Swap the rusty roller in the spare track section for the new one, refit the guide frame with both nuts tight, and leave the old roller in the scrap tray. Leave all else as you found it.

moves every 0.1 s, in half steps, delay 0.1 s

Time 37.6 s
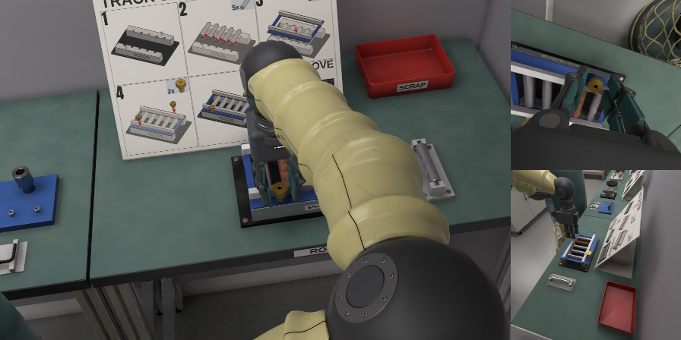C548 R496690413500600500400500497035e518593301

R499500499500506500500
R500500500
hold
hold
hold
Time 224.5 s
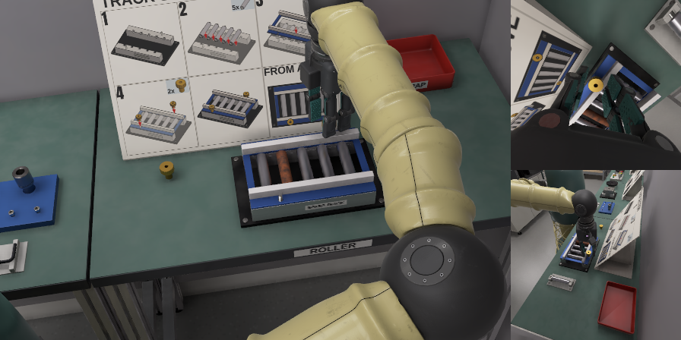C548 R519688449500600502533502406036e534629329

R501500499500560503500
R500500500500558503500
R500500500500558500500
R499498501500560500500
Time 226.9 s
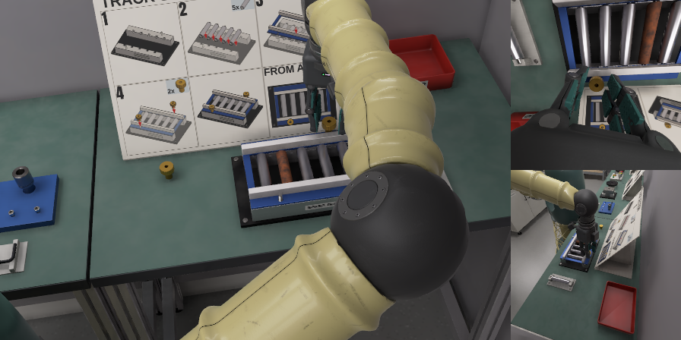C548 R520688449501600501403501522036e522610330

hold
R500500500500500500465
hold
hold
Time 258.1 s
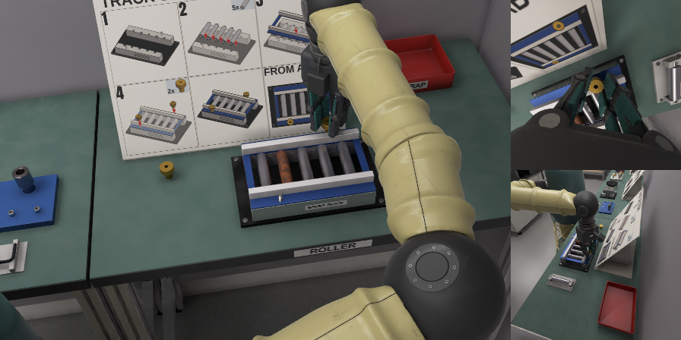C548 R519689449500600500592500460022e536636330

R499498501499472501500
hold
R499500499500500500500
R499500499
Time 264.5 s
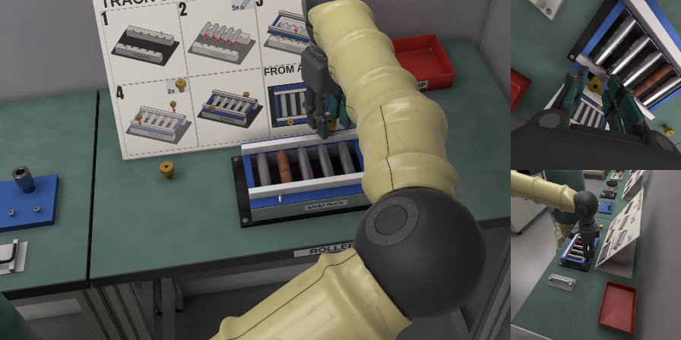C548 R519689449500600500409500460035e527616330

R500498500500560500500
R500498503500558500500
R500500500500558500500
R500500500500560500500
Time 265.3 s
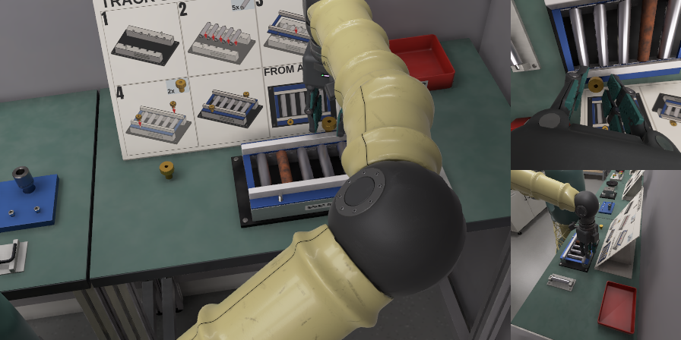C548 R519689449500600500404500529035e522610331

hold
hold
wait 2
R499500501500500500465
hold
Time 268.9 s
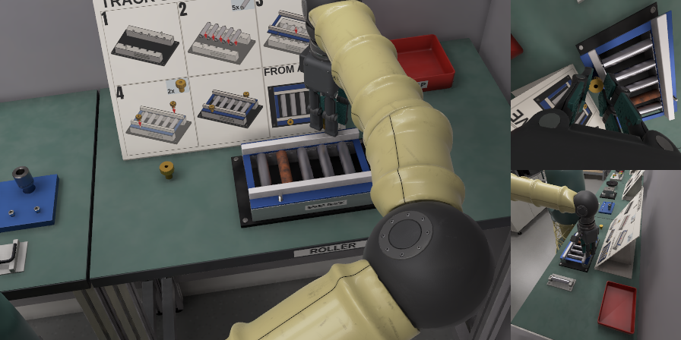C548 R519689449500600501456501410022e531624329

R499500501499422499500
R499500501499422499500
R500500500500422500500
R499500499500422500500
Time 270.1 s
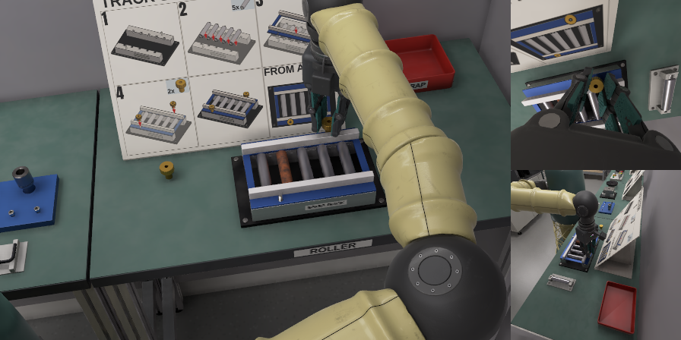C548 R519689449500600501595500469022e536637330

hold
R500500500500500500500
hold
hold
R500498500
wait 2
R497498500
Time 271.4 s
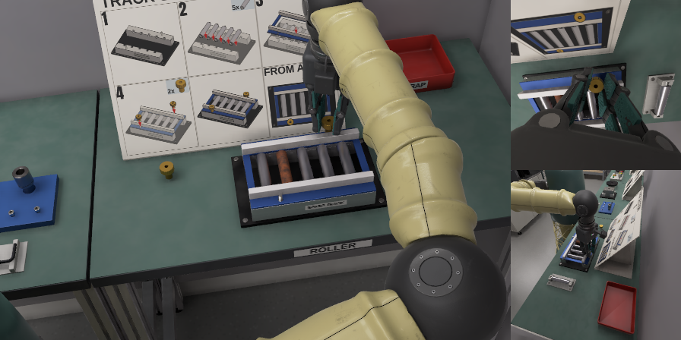C548 R519688449500600500596500471022e536637330

R500496500
hold
hold
hold
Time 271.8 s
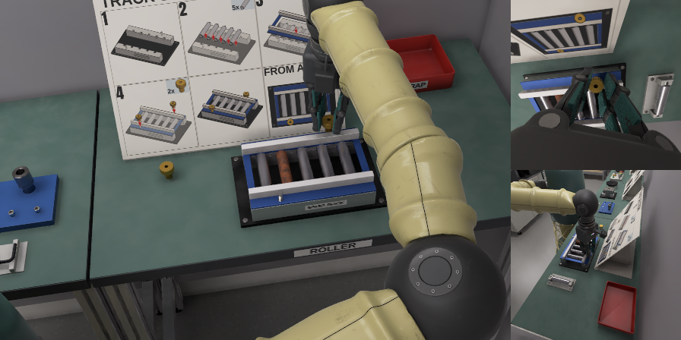C548 R519688449500600500596500471022e536637330

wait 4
R500500500
R500502500
hold
R499502501
R499502501
R500504500
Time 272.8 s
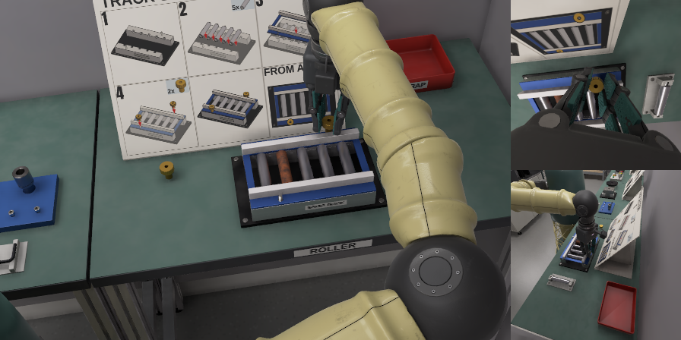C548 R519689449500600500596500471022e536637330

hold
hold
R500500500500500500515
R500500500500500500513
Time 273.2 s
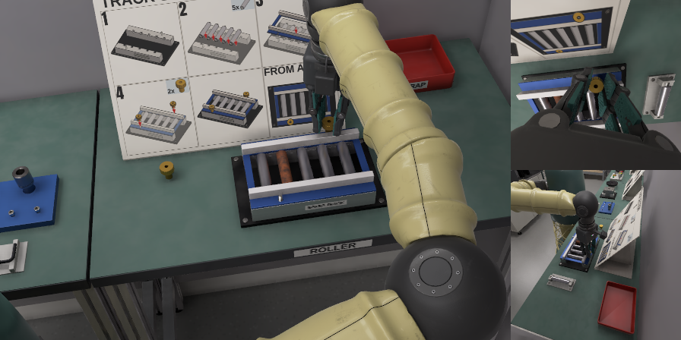C548 R519689449500600500596500471025e536637330

hold
hold
hold
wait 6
R499500501500508500500
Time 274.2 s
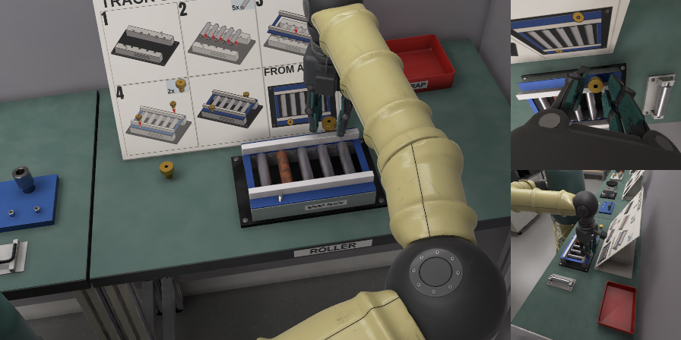C548 R520689449500600500596500471035e536637330

R499500501500530500500
R499498499500552500500
R499498499500560500500
R497498500500560500500
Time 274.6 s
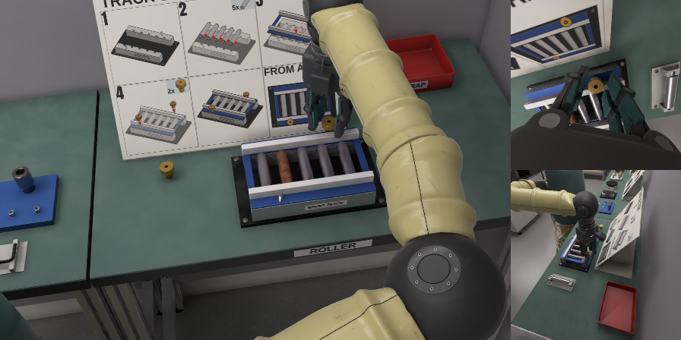C548 R519689449500600500584500446035e536635330

R499500501500560500500
R500500500500560500500
R500498500500560500500
R500498500500560500500
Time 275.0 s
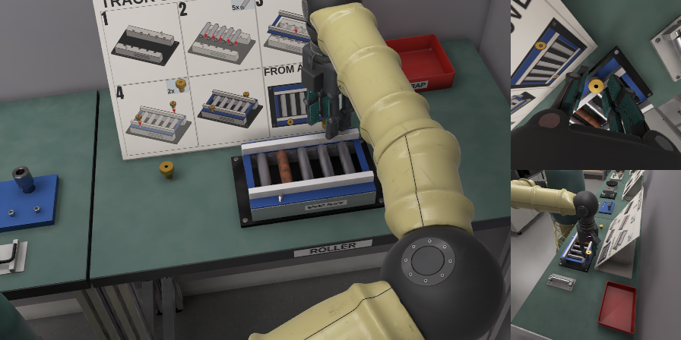C548 R519689449500600500551500414035e534631330

R499500501500560500500
R499500499500560500500
R497498500500558500500
R497498500500558500500
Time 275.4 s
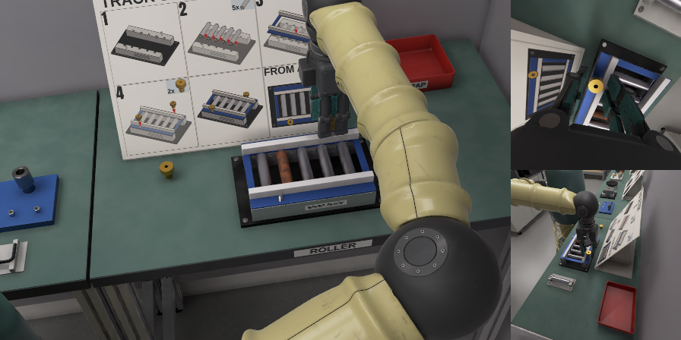C548 R519689449500600500507500400035e533627330

R500500500500560500500
R501500501500560500500
R500498500500560500500
R499498499500560500500
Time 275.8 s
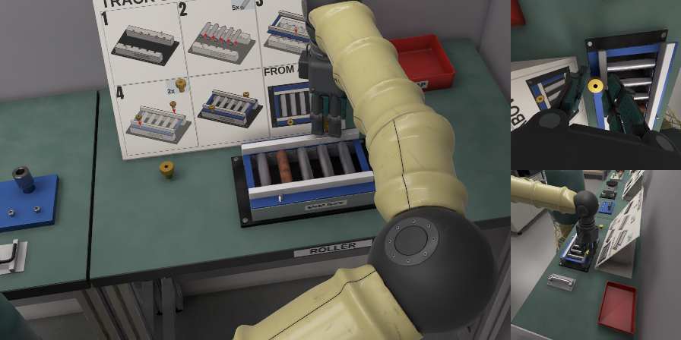C548 R519689449500600500462500408035e530623330

R500500497500560500500
R500500500500560500500
R500500500500560500500
R500498500501560499500
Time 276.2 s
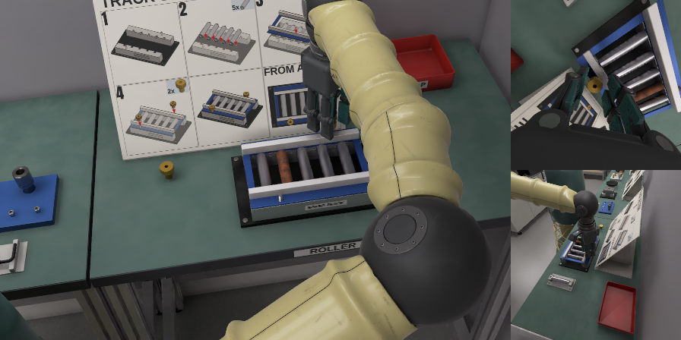C548 R519689449500600500424500435035e528619330

R500498500501560499500
R499498501500560500500
R499500501500560500500
R499500501500558500500
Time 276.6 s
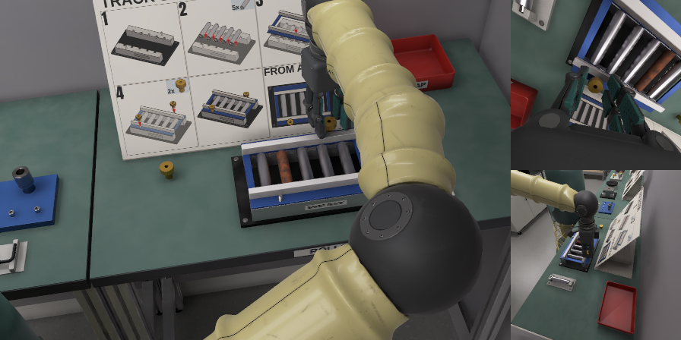C548 R519689449501600500403501476035e525614330

R500500500500558500500
R500498500500560500500
R500498500500552500500
R500498500500528500500
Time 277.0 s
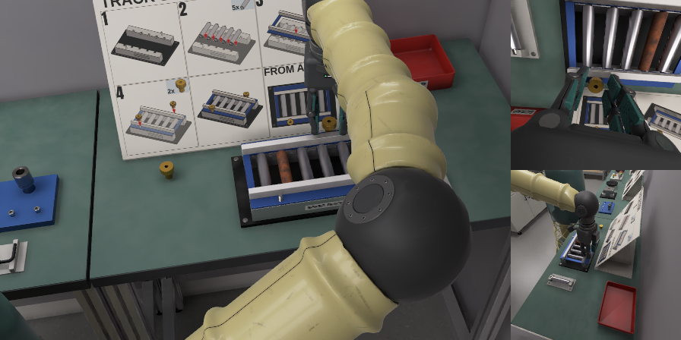C548 R519689449501600500402501521035e522610331

R500500500500508500500
R500500500
hold
hold
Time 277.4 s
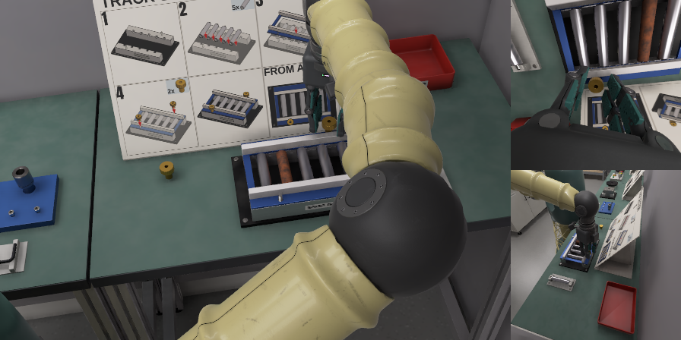C548 R519689449500600500404500528035e522610331

hold
hold
R500500500500500500465
hold
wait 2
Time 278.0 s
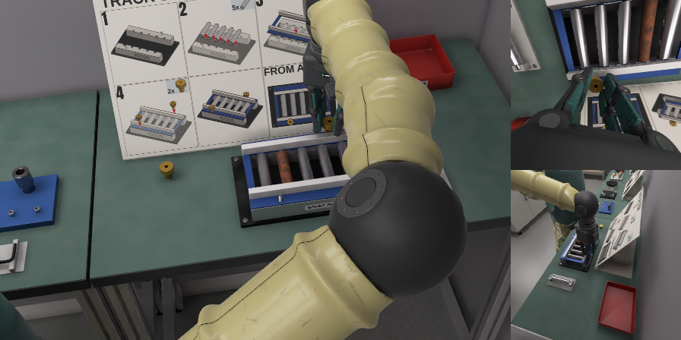C548 R520689449500600500404500529022e522610331

hold
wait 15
R500500500500490500500
R500500500500462500500
R499500501500436500500
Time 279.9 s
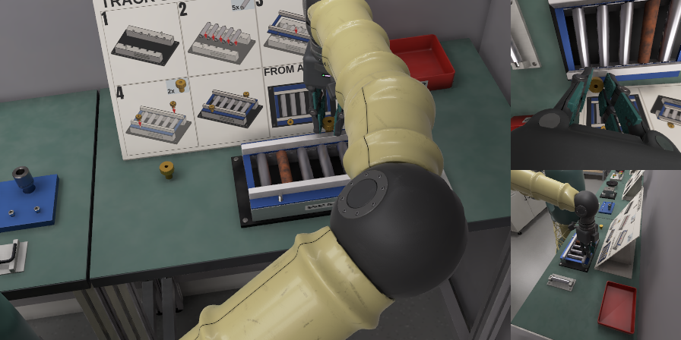C548 R520689449500600500401500516022e523611331

R499500501500426500500
R500498500500426500500
R499500499500426500500
R499500499500424500500
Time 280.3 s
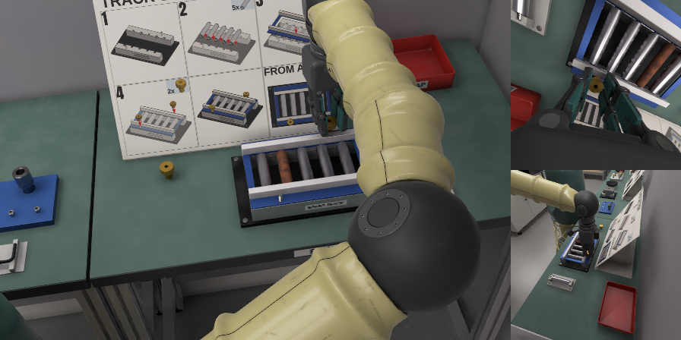C548 R519689449500600500409501460022e527617330

R499500501500424500500
R499500501500426500500
R500498500500426500500
R499500499500424500500
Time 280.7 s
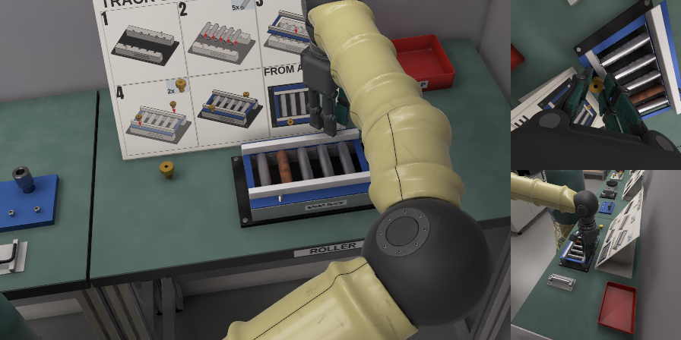C548 R519689449500600501446501416022e530623330

R500500500500424500500
R500500500499426499500
R497500500499426499500
R497498500500424500500
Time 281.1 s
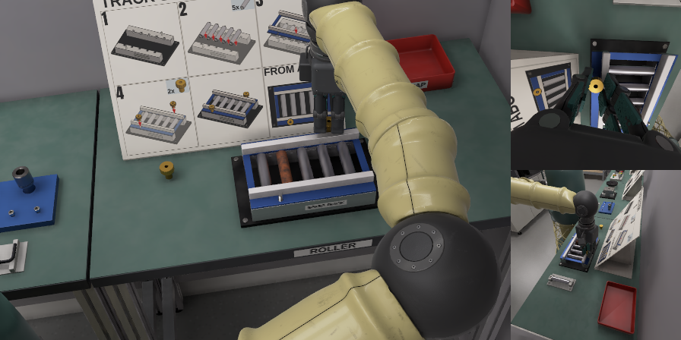C548 R519689449501600501501501400022e533628329

R499498499500424500500
R500500500499426501500
R500500500499426501500
R500500500500434500500
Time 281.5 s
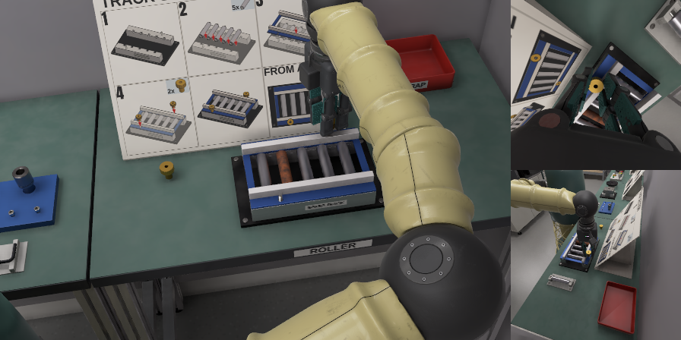C548 R519689449500600500556501417022e535632330

R500500500500464500500
R499498499500490500500
hold
R500500500
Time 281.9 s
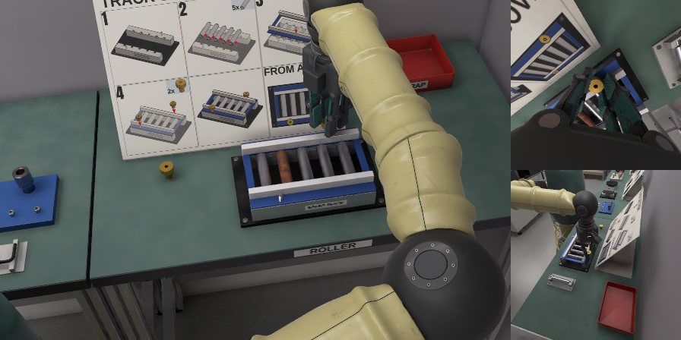C548 R519689449500600501569501427022e535634329

hold
R499498501
hold
hold
R500498500
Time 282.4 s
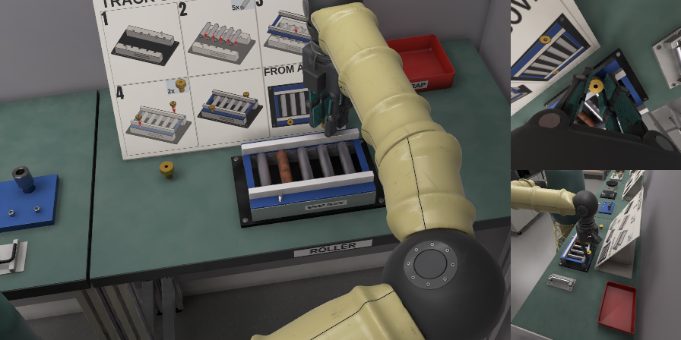C548 R519689449499600501568501427022e535634330

hold
R500496500
hold
R500496500
hold
R499496499
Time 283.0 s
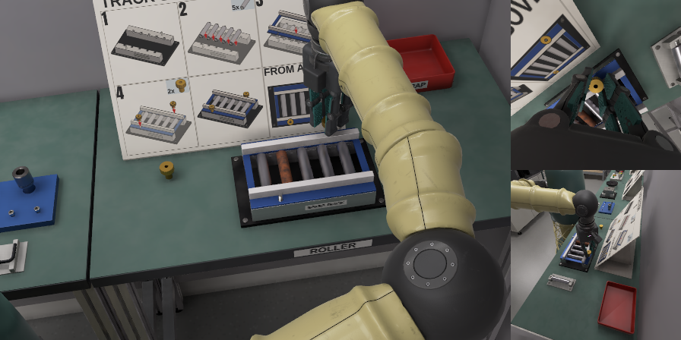C548 R520688449499600501568501427022e535633330

hold
hold
hold
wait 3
R500482500
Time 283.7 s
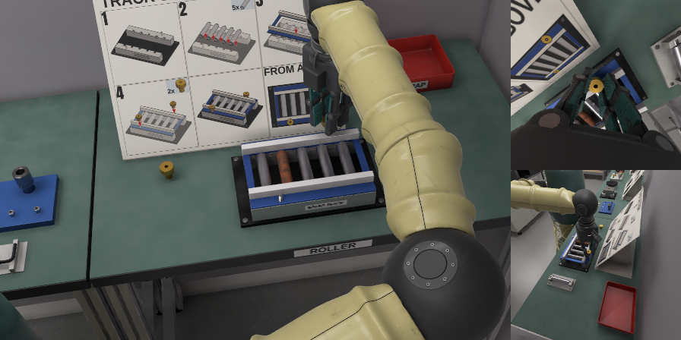C548 R519688449499600501568501427022e535633330

R497468500
R483468497500508500500
R468476495500518500500
R449484493499524499500
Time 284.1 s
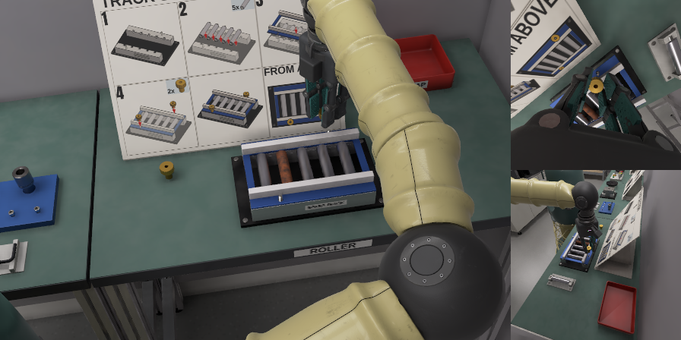C548 R516682449500600501563501423022e534629329

R434488492499526499500
R429492490500524500500
R434496489499522501500
R439500489499520501500
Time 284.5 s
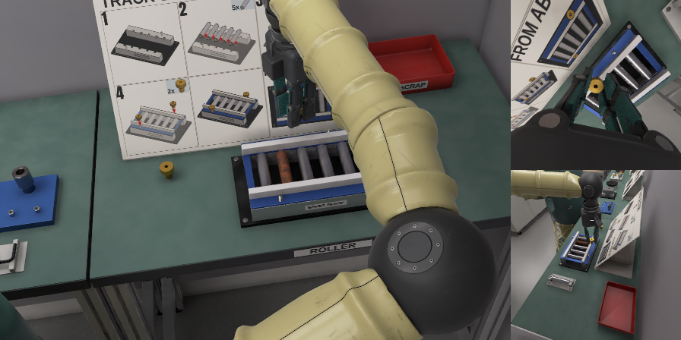C548 R501680446501600500548500412022e531624330

R437502489499518501500
R432502487500516503500
R432502487501518501500
R435502490500518500500
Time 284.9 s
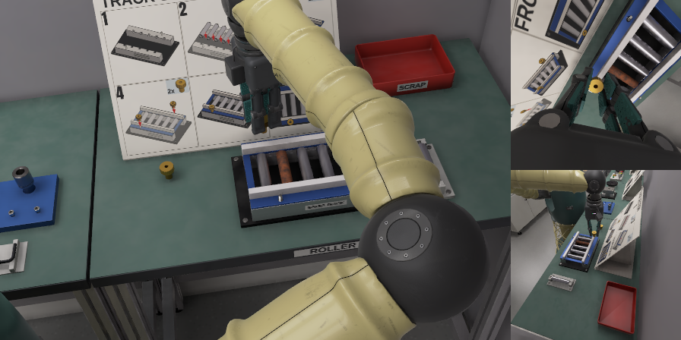C548 R487681444500600500535500406022e528620331

R438502490500516500500
R441506493499516501500
R445508495499518501500
R452508493500518500500
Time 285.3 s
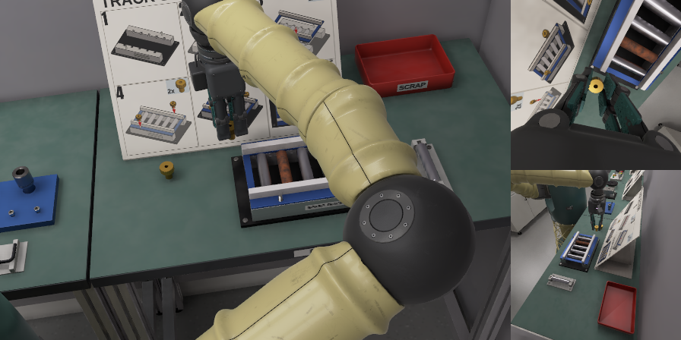C548 R474682442500600500522500403022e525616334

R456510492500516500500
R459528492501510501500
R465546495501506501500
R476556498500504500500
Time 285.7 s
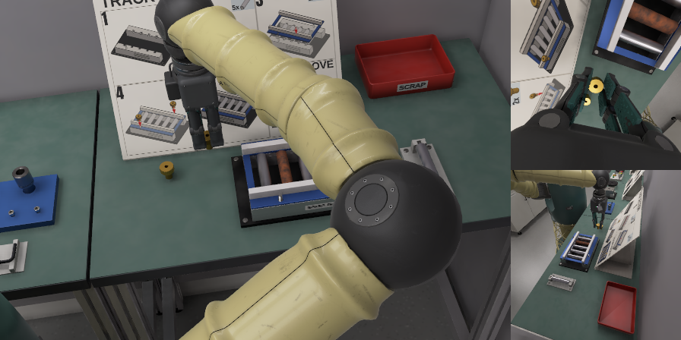C548 R465688441500600500514500401022e523615337

R489556500500504500500
R494546500
R500532500
R500514500
